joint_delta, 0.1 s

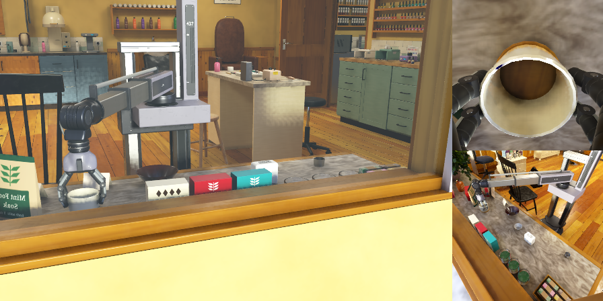R joints 28 226 226 0 -90 -112, 877 -430 53, 0 0 -100, 10 100 0, 81, tips 18 -47 147, 18 49 147, -18 49 147, -18 -49 147. Torso joints 629. Camera 2178 -479 537, -90 35 -26, 36 93 0

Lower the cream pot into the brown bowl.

R500500500500500500483t500508499i500476498m500476498r500520498
